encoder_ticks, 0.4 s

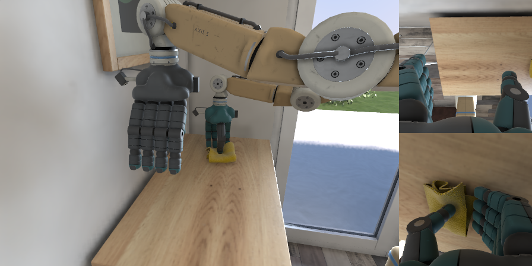R joints 44 35 49 36 -99 66, 613 -455 989, -2 12 -99, 25 -96 -12, 38, tips 0 -36 181, 43 28 183, 14 28 183, -14 28 183, -43 28 183. L joints 84 -2 30 15 -107 115, 681 -7 1196, 0 0 -100, 0 -100 0, 156, tips 0 97 180, 43 -93 183, 14 -93 183, -14 -93 183, -43 -93 183. Torso joints 674. Camera 506 472 1423, 19 -91 -38, -98 -20 0
2545,2448,2610,2460,917,2804,38,0,-36,181,43,28,183,14,28,183,-14,28,183,-43,28,183,3006,2020,2385,2216,826,3355,156,0,97,180,43,-93,183,14,-93,183,-14,-93,183,-43,-93,183,674

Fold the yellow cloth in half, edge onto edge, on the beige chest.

2543,2457,2654,2469,881,2825,40,0,-35,181,43,28,183,14,28,183,-14,29,184,-43,28,183,3005,2020,2387,2216,825,3356,156,0,97,180,43,-93,183,14,-93,183,-14,-93,183,-43,-93,183,674
